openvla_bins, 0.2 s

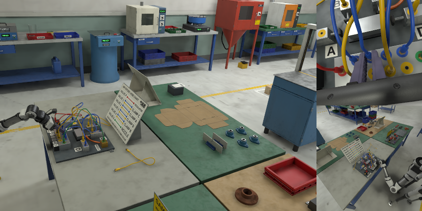R -619 158 1747, 56 55 62, 48 40 -78, 11. Base. Camera 1003, 5 -90 -43

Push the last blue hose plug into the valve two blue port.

128 130 128 128 128 128 1 128 128 128
